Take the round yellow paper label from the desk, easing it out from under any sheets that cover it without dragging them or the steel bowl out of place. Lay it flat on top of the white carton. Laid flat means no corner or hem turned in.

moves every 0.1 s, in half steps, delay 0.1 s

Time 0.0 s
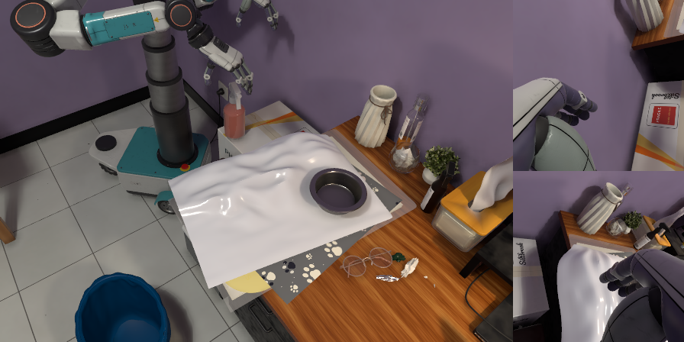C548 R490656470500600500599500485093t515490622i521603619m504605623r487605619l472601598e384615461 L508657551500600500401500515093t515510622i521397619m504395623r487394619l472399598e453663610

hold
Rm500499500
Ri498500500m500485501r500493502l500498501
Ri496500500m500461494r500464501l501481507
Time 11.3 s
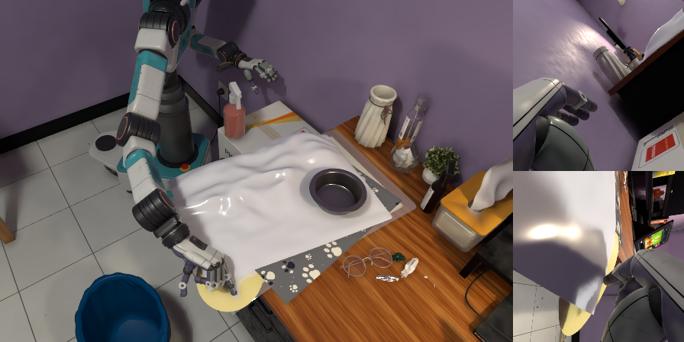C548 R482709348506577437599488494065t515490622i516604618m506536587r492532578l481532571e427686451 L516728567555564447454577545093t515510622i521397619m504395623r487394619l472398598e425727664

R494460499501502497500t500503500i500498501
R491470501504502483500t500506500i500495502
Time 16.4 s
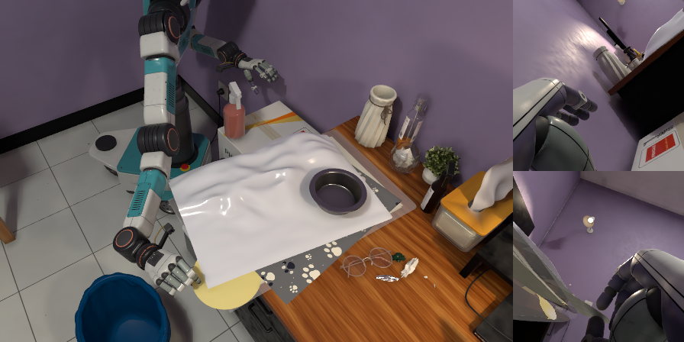C548 R478707350580537453520409462000t517534604i519556604m506536587r491532578l481532571e438699458 L516728567555564447454577545093t515510622i521397619m504395623r487394619l472398598e425727664

Rt500504500i500495498
Rt500504499i500496498
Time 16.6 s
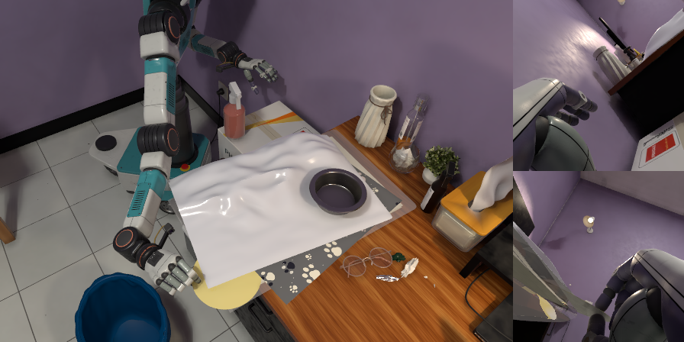C548 R478707350580537453520409462000t517537604i520553603m506536587r491532578l481532571e438699458 L516728567555564447454577545093t515510622i521397619m504395623r487394619l472398598e425727664

Rt500504500
Rt500504499
Rt501502498m500500499l501501500
Rt501503497i501496497m500499496r500499496l502500497
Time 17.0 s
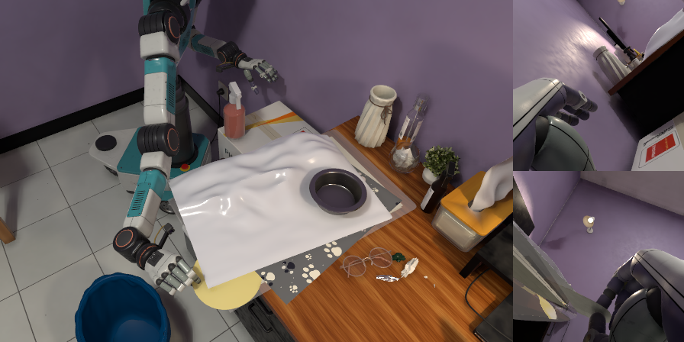C548 R478707350580537453520409462000t517538605i520553603m506536587r491532578l481532571e438699458 L516728567555564447454577545093t515510622i521397619m504395623r487394619l472398598e425727664

Rm500498496l502499496
Ri501496497m500498496r500499496
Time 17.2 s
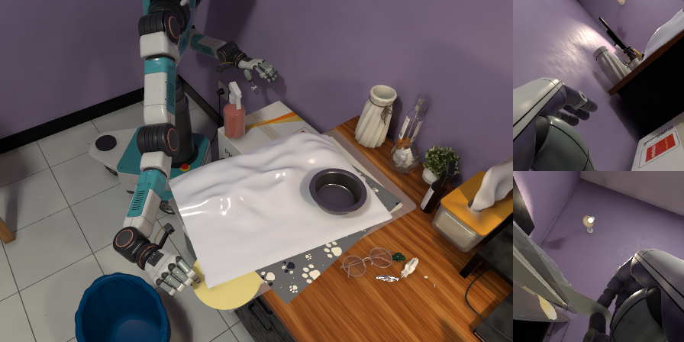C548 R478707350580537453520409462000t517538604i520552603m506536584r491531576l482532569e438699458 L516728567555564447454577545093t515510622i521397619m504395623r487394619l472398598e425727664

R498498501m500498496r500499496l501499496
R488498503m500498496r500499496l501500497
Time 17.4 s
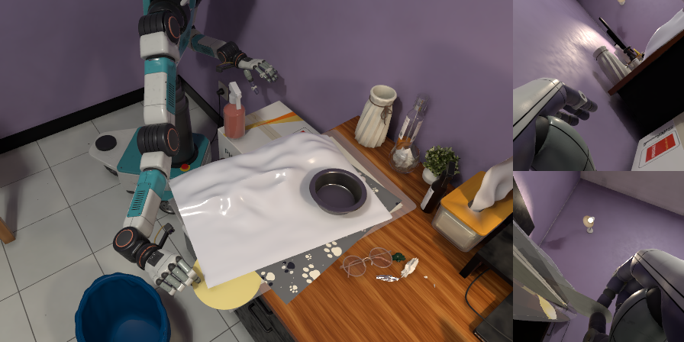C548 R478707350580537453520409462000t517538604i520552603m506534582r491531575l482531566e438699458 L516728567555564447454577545093t515510622i521397619m504395623r487394619l472398598e425727664

R476496503m500499496r500499496l501500497
R472494504m500499497r500499496l501500498
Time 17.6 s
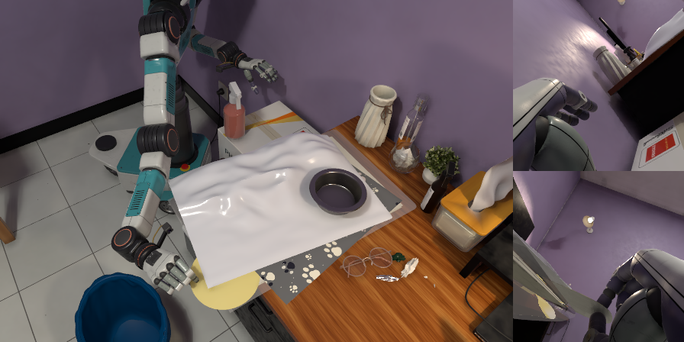C548 R477707350580537453520409462000t517538604i520552603m507533580r491530572l482531564e438700458 L516728567555564447454577545093t515510622i521397619m504395623r487394619l472398598e425727664

R470494505m500500497r500499496l501500498
R464494506
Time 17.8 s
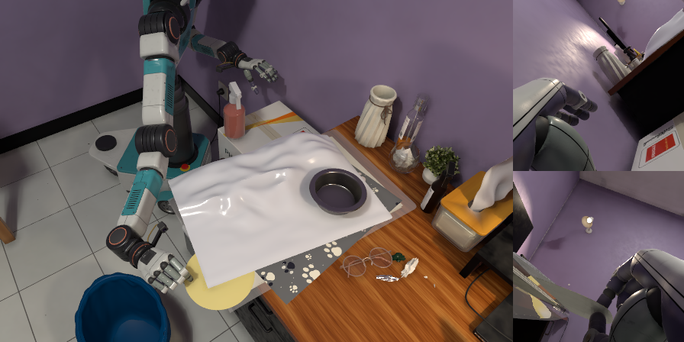C548 R473706351580537453520409462000t517538604i520552603m507533578r491529570l483530562e436701459 L516728567555564447454577545093t515510622i521397619m504395623r487394619l472398598e425727664

R457494506m500500498r500500497
R450492507
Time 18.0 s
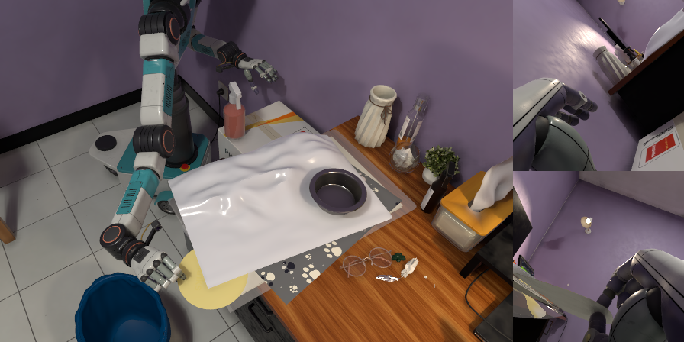C548 R469706351580537453520409462000t517538604i520552603m507533576r492529569l483530561e434702459 L516728567555564447454577545093t515510622i521397619m504395623r487394619l472398598e425727664

R443492507
R440492509
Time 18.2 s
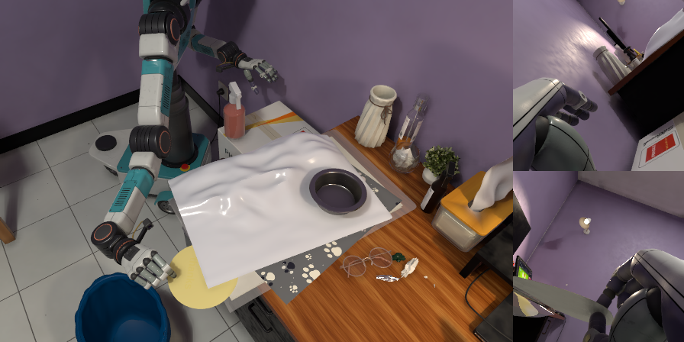C548 R463705352580537453520409462000t517538604i520552603m507533576r492529569l483530561e431702460 L516728567555564447454577545093t515510622i521397619m504395623r487394619l472398598e425727664

R440492509
R441494508
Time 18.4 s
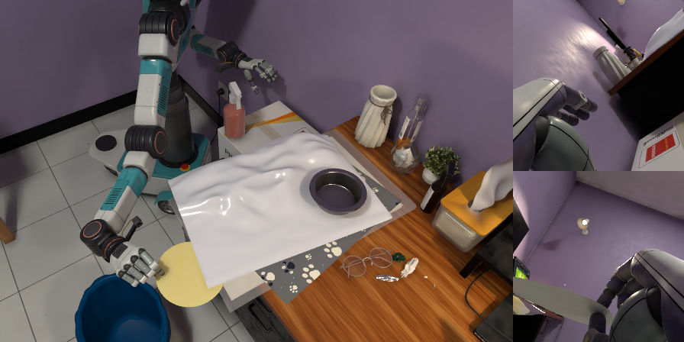C548 R457704353580537453520409462000t517538604i520552603m507533576r492529569l483530561e428703460 L516728567555564447454577545093t515510622i521397619m504395623r487394619l472398598e425727664

R445492506
R467494504
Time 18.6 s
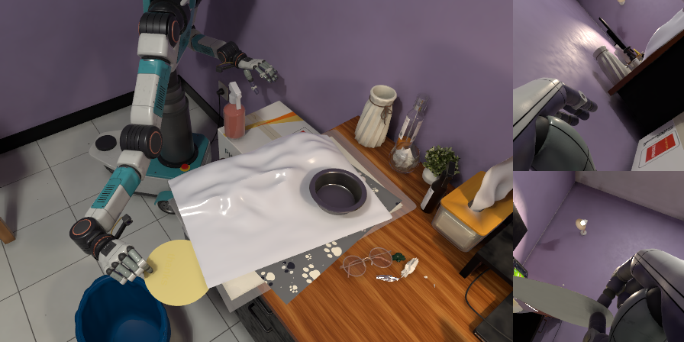C548 R450704354580537453519409462000t517538604i520552603m507533576r492529569l483530561e424703461 L516728567555564447454577545093t515510622i521397619m504395623r487394619l472398598e425727664

R489498502
hold
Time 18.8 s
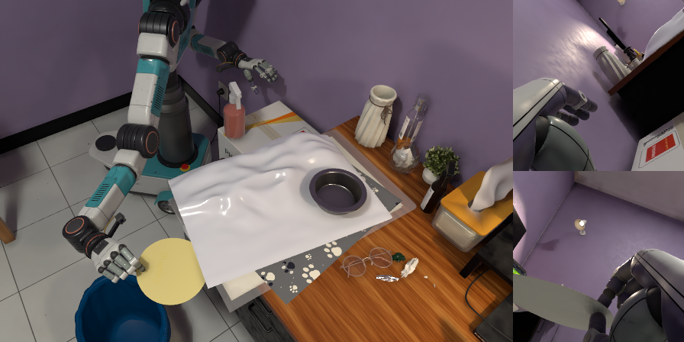C548 R447703355580537453520409462000t517538604i520552603m507533576r492529569l483530561e422702461 L516728567555564447454577545093t515510622i521397619m504395623r487394619l472398598e425727664

hold
R468468506499496498500
R436436512499492498500
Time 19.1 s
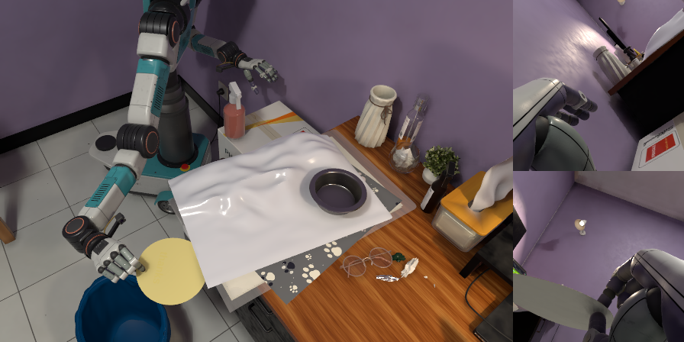C548 R447703355580537453520409462000t517538604i520552603m507533576r492529569l483530561e422702461 L516728567555564447454577545093t515510622i521397619m504395623r487394619l472398598e425727664

R428422524498488501500
R440430540500484500500
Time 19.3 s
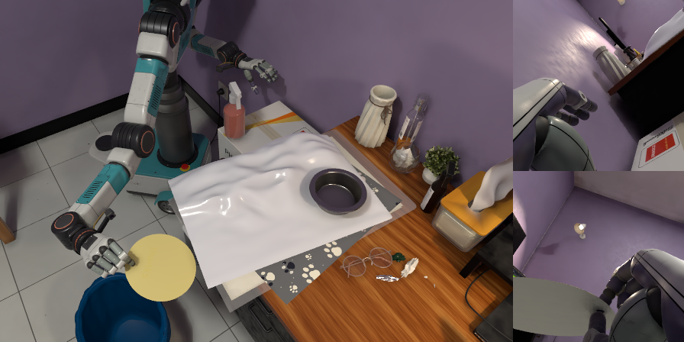C548 R440696356582536455520409463000t517538604i520552603m507533576r492529569l483530561e418700460 L516728567555564447454577545093t515510622i521397619m504395623r487394619l472398598e425727664

R472438560501480502500
R505450579501478506500
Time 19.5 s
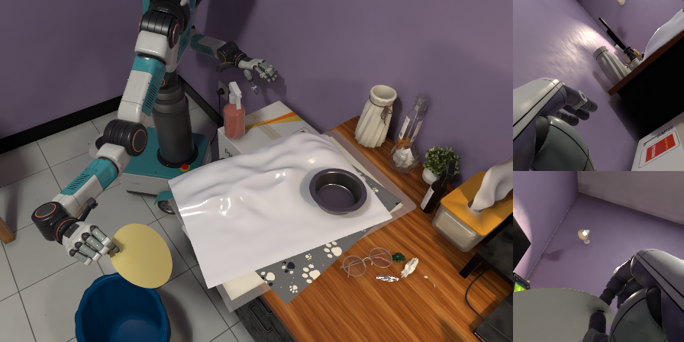C548 R434688360584536460522409465000t517538604i520552603m507533576r492529569l483530561e413699460 L516728567555564447454577545093t515510622i521397619m504395623r487394619l472398598e425727664

R532460589503478508500e491546539
R545468587504478507500e496544538
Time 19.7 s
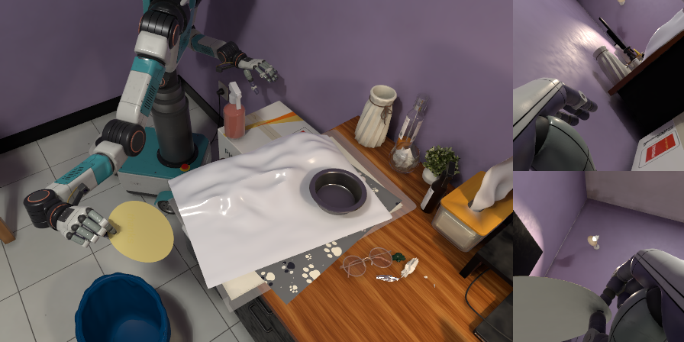C548 R434683369586539467527410466000t517538604i520552603m507533576r492529569l483530561e411703464 L516728567555564447454577545093t515510622i521397619m504395623r487394619l472398598e425727664

R554474586501478506500
R560480585501478506500
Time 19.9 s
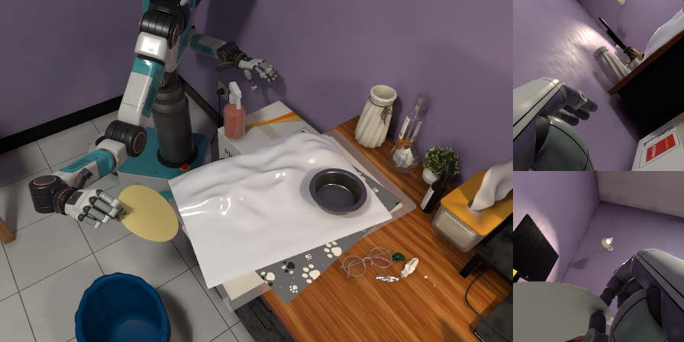C548 R439679379587542474533411467000t517538604i520552603m507533576r492529569l483530561e411708468 L516728567555564447454577545093t515510622i521397619m504395623r487394619l472398598e425726664

R562482584503480508500
R562484584503480508500
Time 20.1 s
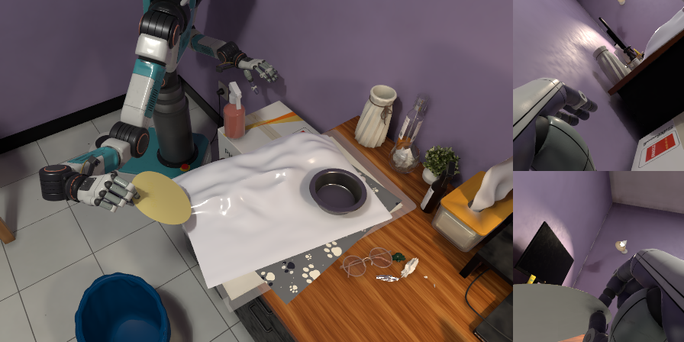C548 R445677389587545481538413469000t517538604i520552603m507533576r492529569l483530561e411712472 L516728567555564447454577545093t515510622i521397619m504395623r487394619l472398598e425727664

R564486583503480505500
R564488583503480505500
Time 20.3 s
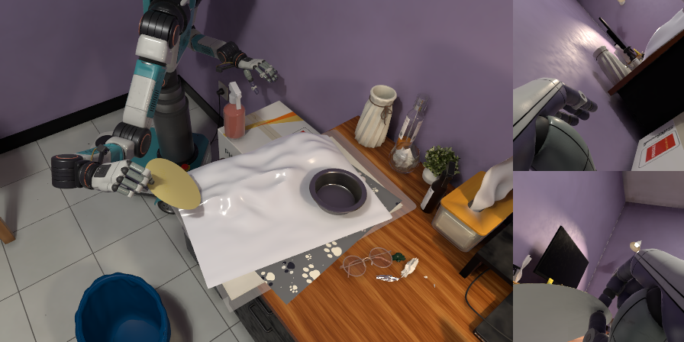C548 R452675398587548487543414471000t517538604i520552603m507533576r492529569l483530561e412715475 L516728567555564447454577545093t515510622i521397619m504395623r487394619l472398598e425727664

R565492585502480503500
R563494586500482504500
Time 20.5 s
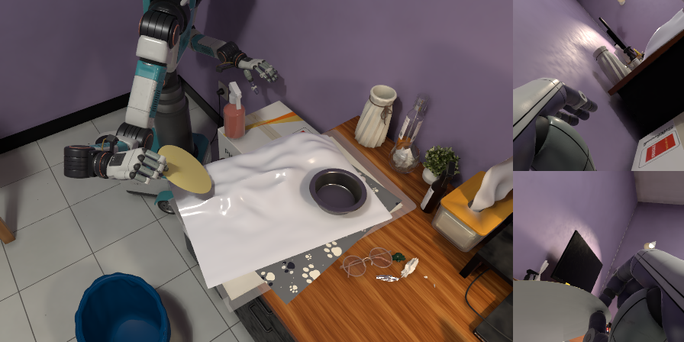C548 R459674407586550494547416473000t517538604i520552603m507533576r492529569l483530561e413718478 L516728567555564447454577545093t515510622i521397619m504395623r487394619l472398598e425727664

R561498587500482504500
R558500589501480502500
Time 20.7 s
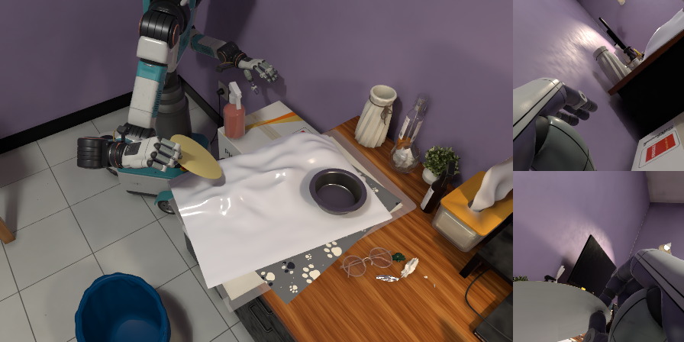C548 R466674417585552500550417476000t517538604i520552603m507533576r492529569l483530561e414721482 L516728567555564447454577545093t515510622i521397619m504395623r487394619l472398598e425727664

R557502587501480502500
R559504586501480502500
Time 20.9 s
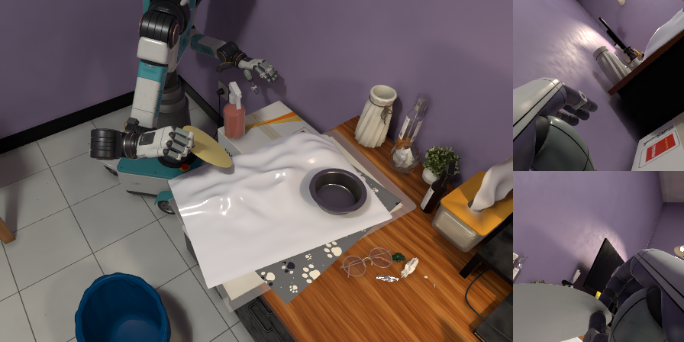C548 R472674427585553506553418480000t517538604i520552603m507533576r492529569l483530561e415724485 L516728567555564447454577545093t515510622i521397619m504395623r487394619l472398598e425727664

R559504586501480502500
R557506587499480503500
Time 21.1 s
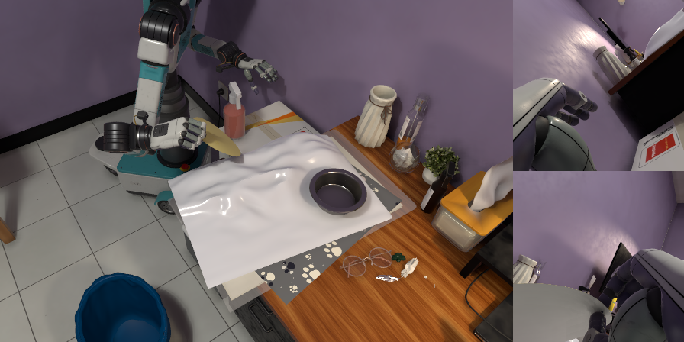C548 R478674437583554512555418483000t517538604i520552603m507533576r492529569l483530561e417726488 L516728567555564447454577545093t515510622i521397619m504395623r487394619l472398598e425727664

R557508587499482503500
R559508586501482502500
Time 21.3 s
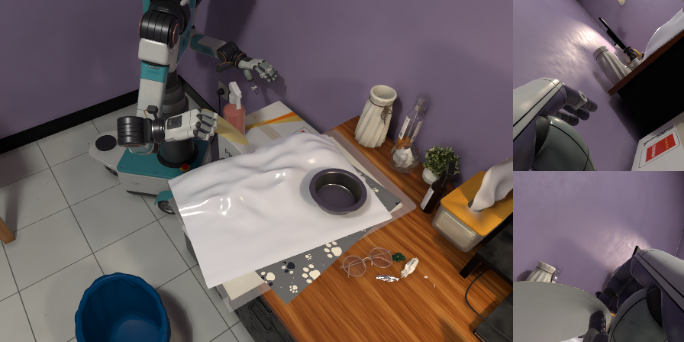C548 R485675446581555518557419488000t517538604i520552603m507533576r492529569l483530561e418728491 L516728567555564447454577545093t515510622i521397619m504395623r487394619l472398598e425727664

R560510585500482500500
R560512585498482501500
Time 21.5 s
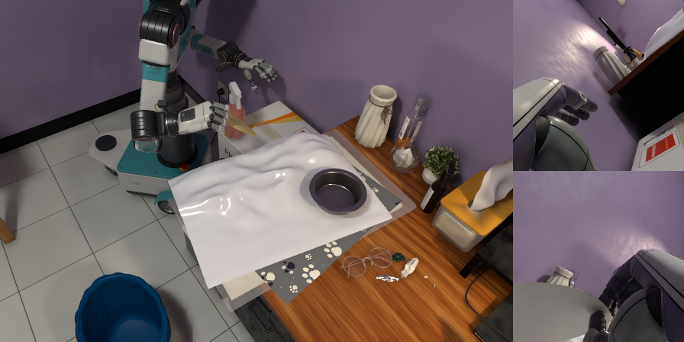C548 R491676456579556524559420491000t517538604i520552603m507533576r492529569l483530561e419730494 L516728567555564447454577545093t515510622i521397619m504395623r487394619l472398598e425727664

R561514582498484501500e527514528
R563516581500484500500e530514529
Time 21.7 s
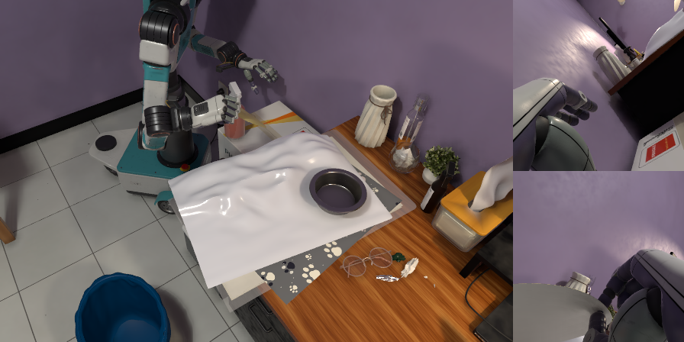C548 R498678466577557529560420496000t517538604i520552603m507533576r492529569l483530561e421731497 L516728567555564447454577545093t515510622i521397619m504395623r487394619l472398598e425727664

R564518580501486502500e528514530
R567522576501488502500e531512530
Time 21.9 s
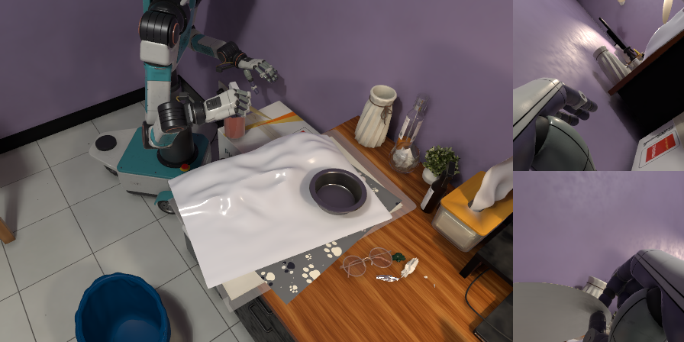C548 R505680475575557533560420500000t517538604i520552603m507533576r492529569l483530561e425733501 L516728567555564447454577545093t515510622i521397619m504395623r487394619l472398598e425727664

R571528569500488500500e526512531
R573538560499490498500e504506518
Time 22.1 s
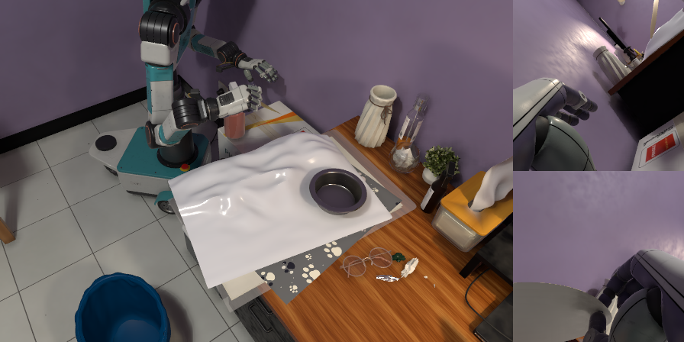C548 R512682484573557537561421502000t517538604i520552603m507533576r492529569l483530561e428734504 L516728567555564447454577545093t515510622i521397619m504395623r487394619l472398598e425727664

R567556547500494500500e480502510
R560576536500496500500e471500511
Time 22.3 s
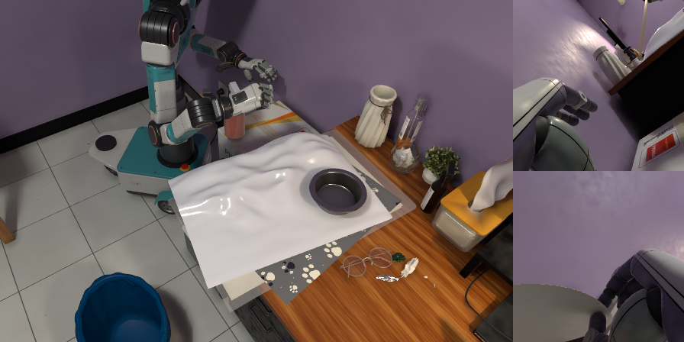C548 R521686491572557540560420505000t517538604i520552603m507533576r492529569l483530561e429735506 L516728567555564447454577545093t515510622i521397619m504395623r487394619l472398598e425727664

R552588526e466498510
R542594521500500500500e471500514
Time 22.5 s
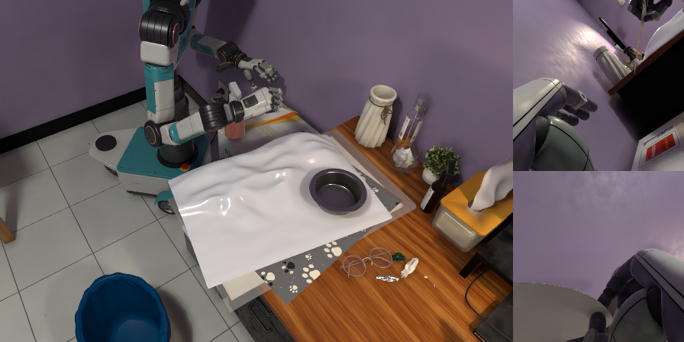C548 R527694495571557541560421506000t517538604i520552603m507533576r492529569l483530561e426735507 L516728567555564447454577545093t515510622i521397619m504395623r487394619l472398598e425727664

R529600517e469500510
R521604515499500503500e472500513
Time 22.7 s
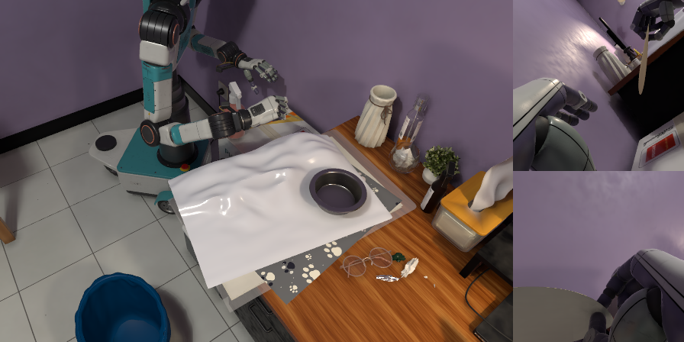C548 R532704498571557541560420506000t517538604i520552603m507533576r492529569l483530561e423735509 L516728567555564447454577545093t515510622i521397619m504395623r487394619l472398598e425726664

R513604513498500504500e473496505
R508602514498500504500e480498510
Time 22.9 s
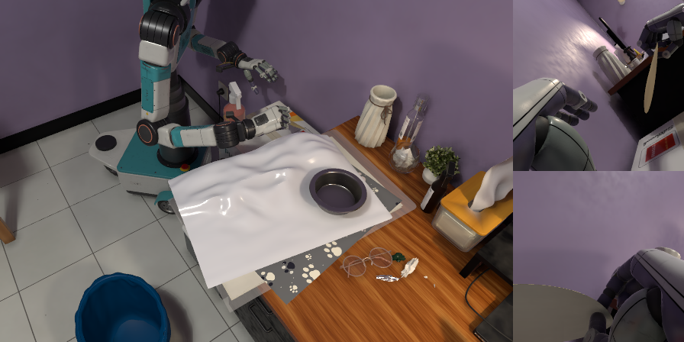C548 R535716500570558542561421507000t517538604i520552603m507533576r492529569l483530561e420735510 L516728567555564447454577545093t515510622i521397619m504395623r487394619l472398598e425727664

R503592508497500507500e488500507
R501578502497498507500e493498500
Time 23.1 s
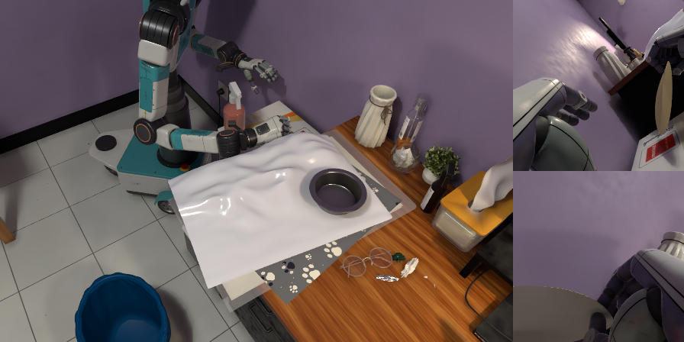C548 R536727501569559541562422507000t517538604i520552603m507533576r492529569l483530561e418735511 L516728567555564447454577545093t515510622i521397619m504395623r487394619l472398598e425727664

R498566497495498508500e496496490
R496560490493498511500e498496489
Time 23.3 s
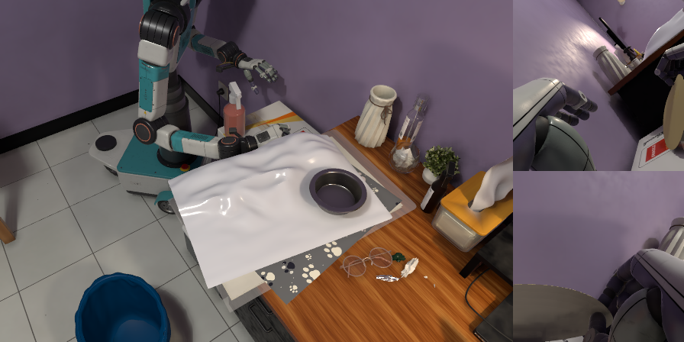C548 R536736501568561541564423509000t517538604i520552603m507533576r492529569l483530561e417735511 L516728567555564447454577545093t515510622i521397619m504395623r487394619l472398598e425727664

R495556489492498514500
R494550487492496514500
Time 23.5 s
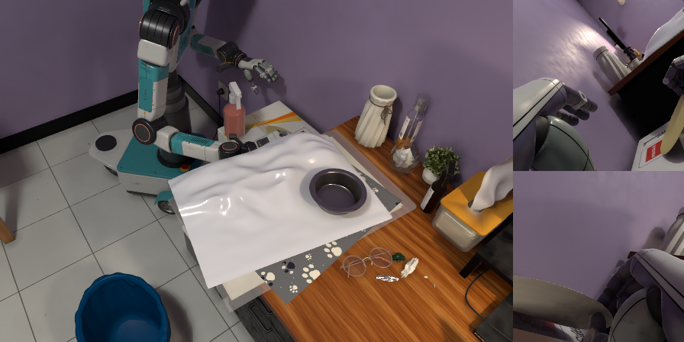C548 R536743501565565540567426511000t517538604i520552603m507533576r492529569l483530561e417734510 L516728567555564447454577545093t515510622i521397619m504395623r487394619l472398598e425726664

R495530492495498510500
R498508497
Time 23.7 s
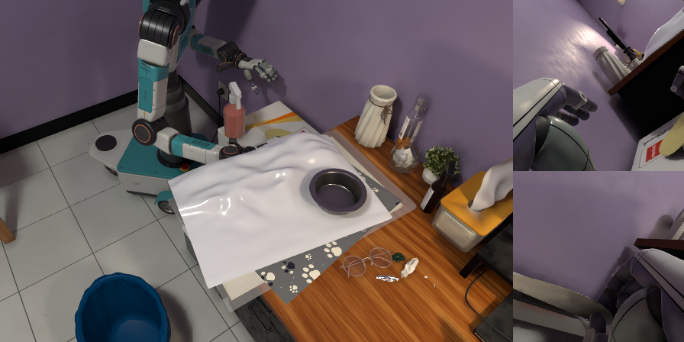C548 R535749499561569539570430514000t517538604i520552603m507533576r492529569l483530561e417734508 L516728567555564447454577545093t515510622i521397619m504395623r487394619l472398598e425726664

hold
hold
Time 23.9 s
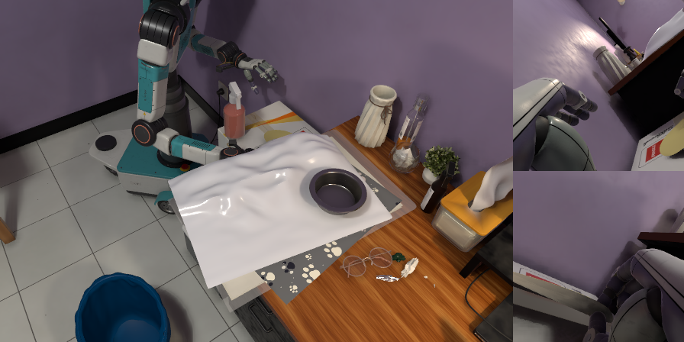C548 R535750499560570539572432514000t517538604i520552603m507533576r492529569l483530561e417734507 L516728567555564447454577545093t515510622i521397619m504395623r487394619l472398598e425726664

hold
hold
R502500499490498511500i501497498
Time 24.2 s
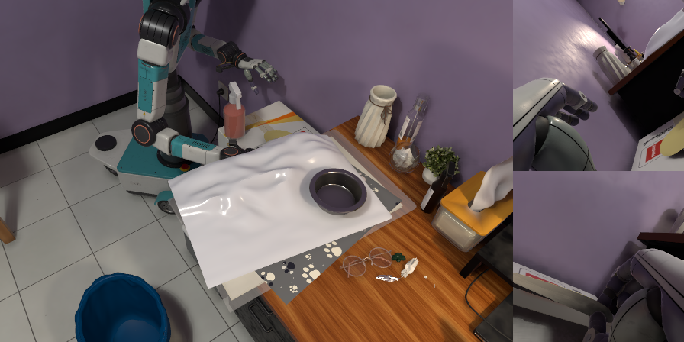C548 R535750499560571539572432514000t517538604i520552603m507533576r492529569l483530561e417734507 L516728567555564447454577545093t515510622i521397619m504395623r487394619l472398598e425726664

R502500499483496522500t500497502i499504501m500501503r500501502l501500502
R502502499479494527500t499489501i497515502m500502508r500501507l501500505
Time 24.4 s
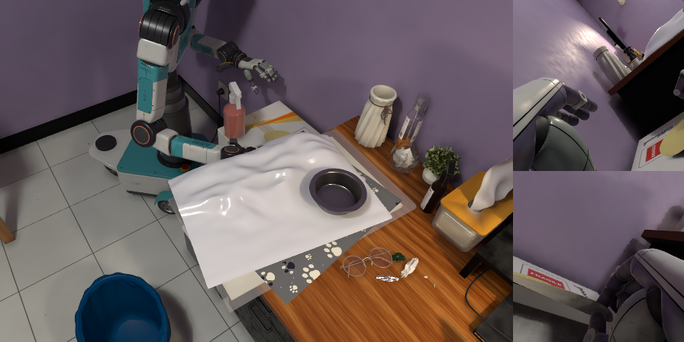C548 R535751499555576536575437518000t517538604i520553603m507533576r492529569l483530561e417733505 L516728567555564447454577545093t515510622i521397619m504395623r487394619l472398598e425726664

R501504502476494527500t499484501i496521503m500503509l500502508
R501504502476496527500t499489499m500501503r499502507
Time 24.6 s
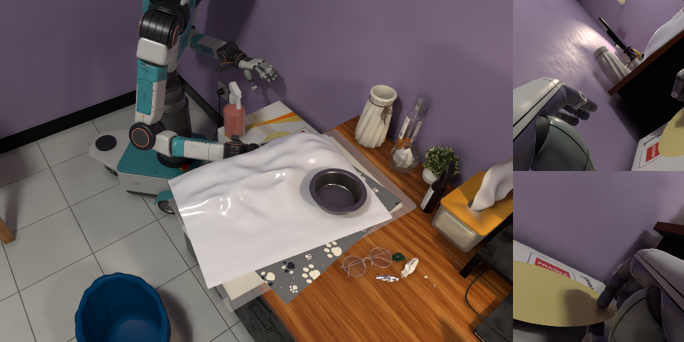C548 R535751498546584530581447525001t517532605i518562604m507534581r492530573l483530564e417731499 L516728567555564447454577545093t515510622i521397619m504395623r487394619l472398598e425726664

R500504500476498527500t500493501m500501503r500501503
R500508500476498527500t500496500m500501503r500501502l500501502
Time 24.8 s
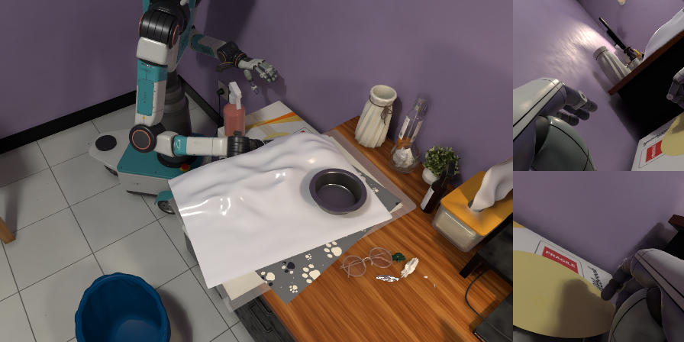C548 R534752498537590523585458530015t516524605i517573606m507535583r491531577l482532568e418729495 L516728567555564447454577545093t515510622i521397619m504395623r487394619l472398598e425726664

R500508500478498528500t500498500l500500502
R500506500478498528500
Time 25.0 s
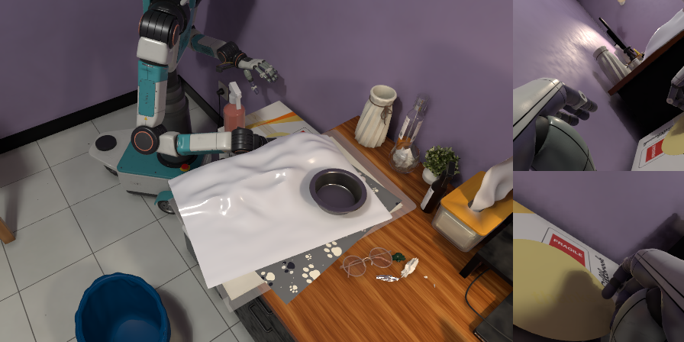C548 R534754498527595515589470534018t516522605i517574606m507536586r492531578l482532569e421728491 L516728567555564447454577545093t515510622i521397619m504395623r487394619l472398598e425726664

R500506500481498526500
R500504500488500522500
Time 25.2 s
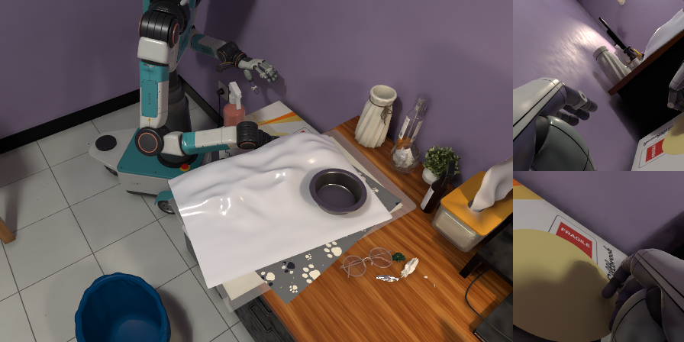C548 R534755498516598507591482537018t516522605i517574606m507536586r492532579l482532570e424727488 L516728567555564447454577545093t515510622i521397619m504395623r487394619l472398598e425726664

R500502500492502514500
R500500500497500507500
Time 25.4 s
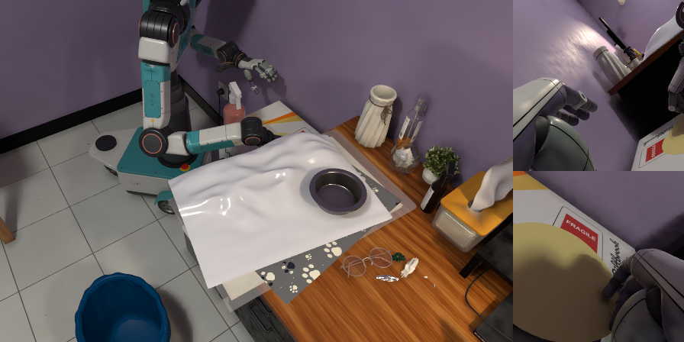C548 R533755497509600503593490537018t516522605i517574606m507536586r492532579l482532570e428727487 L516728567555564447454577545093t515510622i521397619m504395623r487394619l472398598e425726664

hold
hold
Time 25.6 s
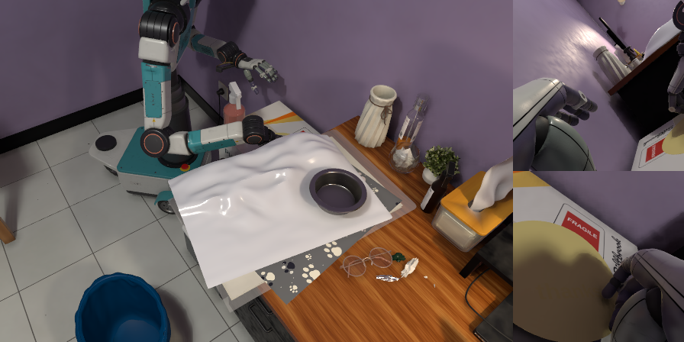C548 R533755497507600503593492537018t516522605i517574606m507536586r492532579l482532570e429726486 L516728567555564447454577545093t515510622i521397619m504395623r487394619l472398598e425726664

R497494499502500496500t500499500i500501499
R488476496508500490500t500496501i500505499
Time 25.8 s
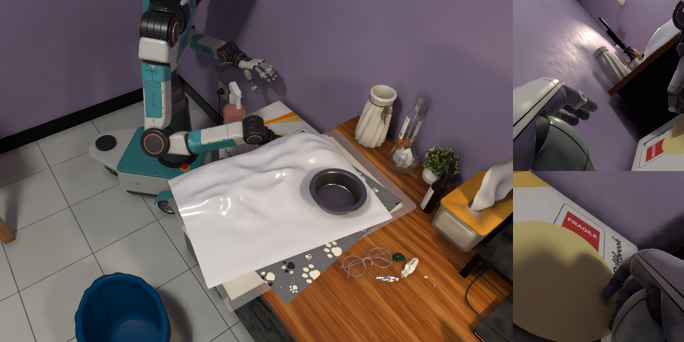C548 R533755497508600503593492537018t516522605i517574606m507536586r492532579l482532570e429726486 L516728567555564447454577545093t515510622i521397619m504395623r487394619l472398598e425726664

R478456490515500483500t499491504i499508504e460498504
R470438490518500477500t498489509i498510510e448498507
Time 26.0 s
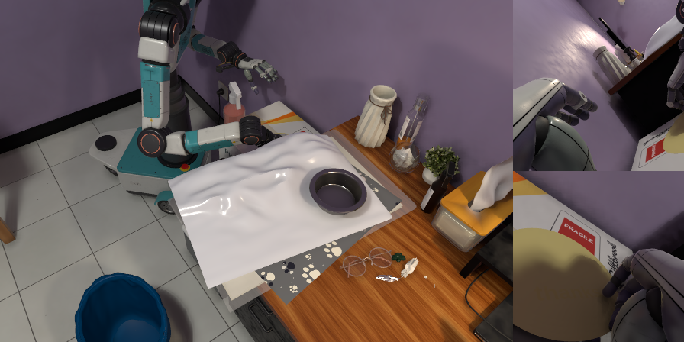C548 R532752497512599507592486536022t517519606i517577605m507536586r492532579l482532570e427726486 L516728567555564447454577545093t515510622i521397619m504395623r487394619l472398598e425726664

R465428493521502473500t499489512i499511514
R464420495522502472500t501493510i500504511
